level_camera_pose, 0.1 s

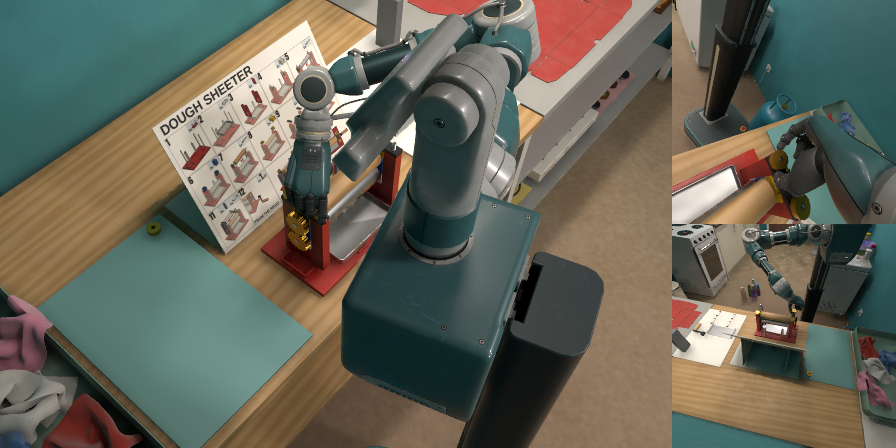R -27 1025 809, 0 100 0, -10 0 -100, 18, tips 9 23 124, 23 68 125, 6 45 69, -10 41 62, -22 41 56. Base. Camera 1220, 0 80 60, 100 0 0
R493756452500600500490500400018t500500500i500500500m500500500r500500500l500500500 B500500500

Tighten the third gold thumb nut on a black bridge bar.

R493756452500600500490500400007t489509500i510492500m500500499
